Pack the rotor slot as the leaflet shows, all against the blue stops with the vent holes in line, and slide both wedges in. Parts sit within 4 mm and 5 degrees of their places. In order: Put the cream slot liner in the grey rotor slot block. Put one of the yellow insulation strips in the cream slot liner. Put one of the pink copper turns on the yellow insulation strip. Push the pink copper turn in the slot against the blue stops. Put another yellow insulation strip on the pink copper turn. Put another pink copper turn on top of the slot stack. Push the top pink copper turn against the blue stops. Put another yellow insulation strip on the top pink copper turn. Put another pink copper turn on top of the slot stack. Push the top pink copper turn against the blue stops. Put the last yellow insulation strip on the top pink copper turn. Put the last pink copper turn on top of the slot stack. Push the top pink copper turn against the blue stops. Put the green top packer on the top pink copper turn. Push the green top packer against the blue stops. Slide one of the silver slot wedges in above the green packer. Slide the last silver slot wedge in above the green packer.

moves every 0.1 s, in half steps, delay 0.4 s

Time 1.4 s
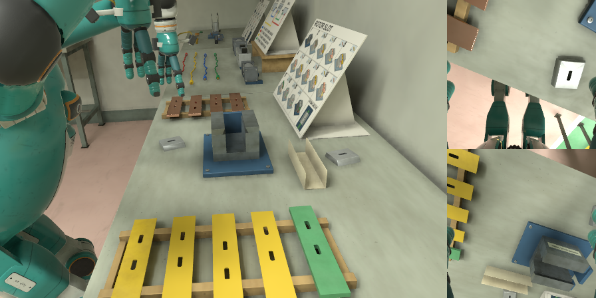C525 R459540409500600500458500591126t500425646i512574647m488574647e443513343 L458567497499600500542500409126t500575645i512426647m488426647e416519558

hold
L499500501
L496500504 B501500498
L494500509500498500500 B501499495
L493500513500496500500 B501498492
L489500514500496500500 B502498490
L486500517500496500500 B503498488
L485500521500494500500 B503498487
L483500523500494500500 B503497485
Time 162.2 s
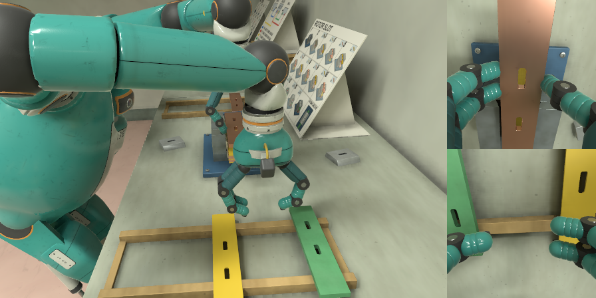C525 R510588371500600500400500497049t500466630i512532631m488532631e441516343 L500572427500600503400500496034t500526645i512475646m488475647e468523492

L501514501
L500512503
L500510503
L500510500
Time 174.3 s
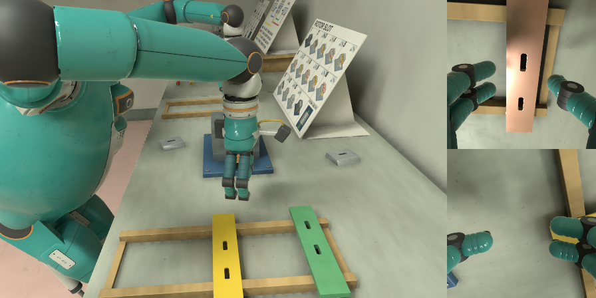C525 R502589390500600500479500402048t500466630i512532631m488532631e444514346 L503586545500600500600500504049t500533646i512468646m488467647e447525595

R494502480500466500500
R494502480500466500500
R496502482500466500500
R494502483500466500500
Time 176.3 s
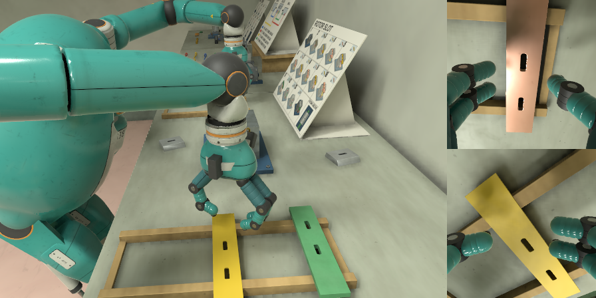C525 R496591369500600500589500454048t500466630i512532631m488532631e429522337 L503586545500600500600500504049t500533646i512468646m488467647e447525595

R496502482500466500500
R496504484500470500500e490498499
R497506486500474500500
R499508490500482500500
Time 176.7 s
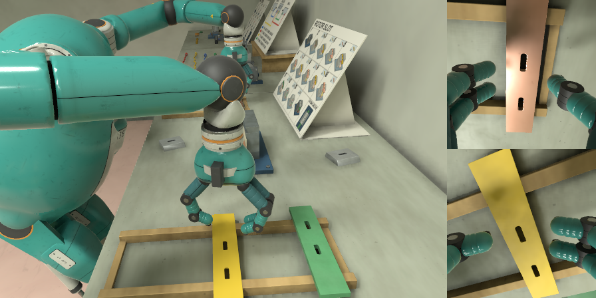C525 R494591364500600500598500479048t500466630i512532631m488532631e426524336 L503586545500600500600500504049t500533646i512468646m488467647e447525595

R500510494499488499500
R500510497
R499508499
hold
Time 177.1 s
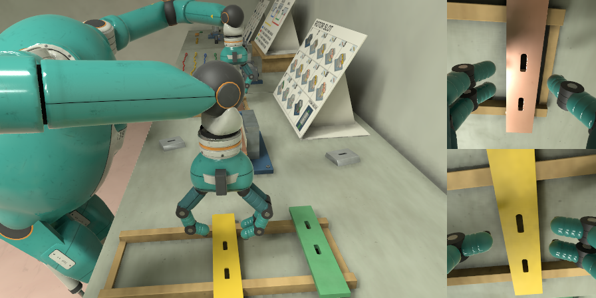C525 R493592361500600500600500500048t500466630i512532631m488532631e424524335 L503586545500600500600500504049t500533646i512468646m488467647e447525595

hold
hold
R500502500
R500504500
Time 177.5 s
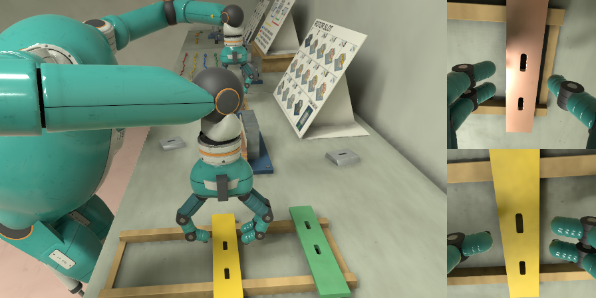C525 R493594360500600500600500503048t500466630i512532631m488532631e424524335 L503586545500600500600500504049t500533646i512468646m488467647e447525595

R500508500
R500510500
R500512500
R500512500
R500512500
R500510500
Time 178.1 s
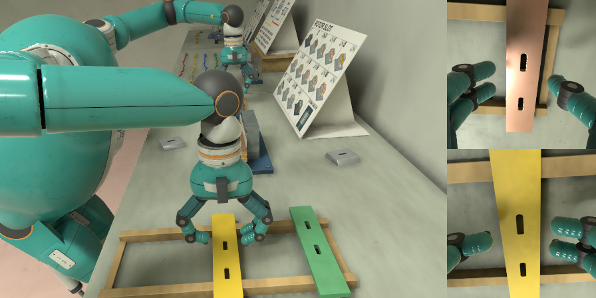C525 R493595360500600500600500503048t500466630i512532631m488532631e424525335 L503586545500600500600500504049t500533646i512468646m488467647e447525595

R500508500
R499506499
hold
hold
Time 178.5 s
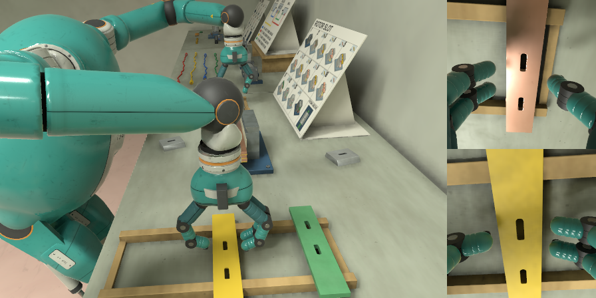C525 R493597360500600500600500503048t500466630i512532631m488532631e424524335 L503586545500600500600500504049t500533646i512468646m488467647e447525595

hold
Rt500508500i500492500m500492500
Rt500512500i500488500m500488500
Ri500488500m500488500
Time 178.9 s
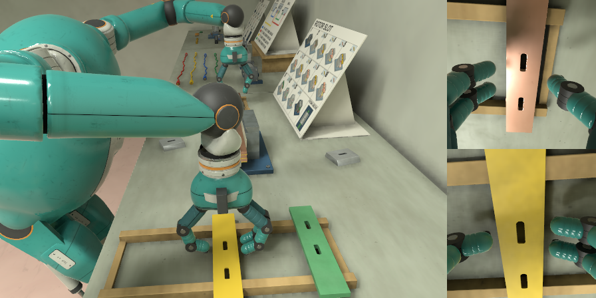C525 R493599360500600500600500503048t500466630i512532631m488532631e424524335 L503586545500600500600500504049t500533646i512468646m488467647e447525595

Rt500508500i500491500m500491500
Rt500500498i500500498m500500498
Rt500502498i500499498m500499498
Ri500500498
hold
